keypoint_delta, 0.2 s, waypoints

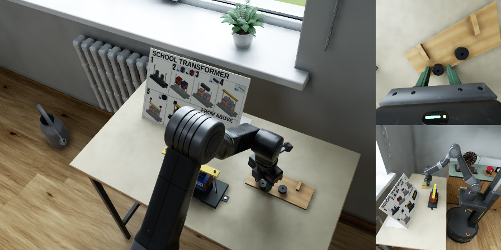R 154 1083 615, 0 100 0, 60 0 -80, 41. Base. Camera 1110, -8 77 64, 100 10 0

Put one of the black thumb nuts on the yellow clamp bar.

R501504500499500501498500501 B500500500
